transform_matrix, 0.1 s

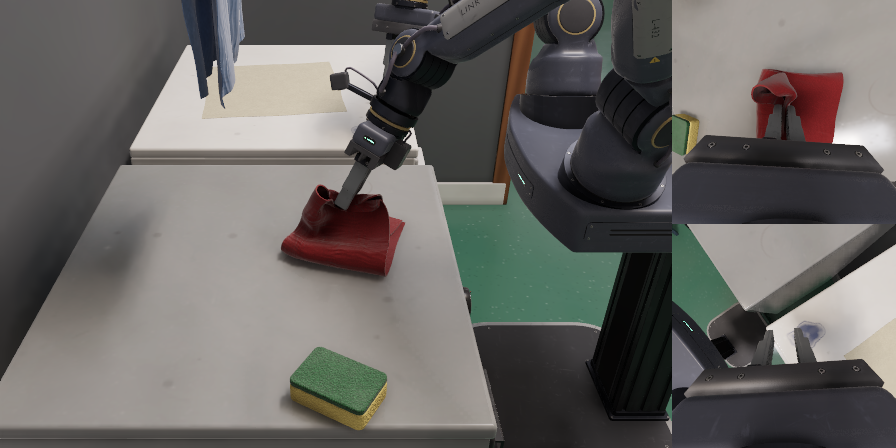R 393 -78 133, 14 28 -95, 89 -46 0, 29. L 491 261 79, 45 14 -88, -32 -90 -30, 7. Camera 504 1103 590, 0 -83 -55, -100 0 0
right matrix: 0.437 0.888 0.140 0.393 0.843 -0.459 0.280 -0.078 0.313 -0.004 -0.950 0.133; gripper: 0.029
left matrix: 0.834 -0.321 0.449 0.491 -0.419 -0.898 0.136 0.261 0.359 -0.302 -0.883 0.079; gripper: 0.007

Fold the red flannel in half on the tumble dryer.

right matrix: 0.437 0.888 0.140 0.393 0.843 -0.459 0.279 -0.078 0.312 -0.004 -0.950 0.132
left matrix: 0.830 -0.317 0.458 0.484 -0.432 -0.886 0.170 0.242 0.352 -0.339 -0.872 0.055; gripper: 0.004
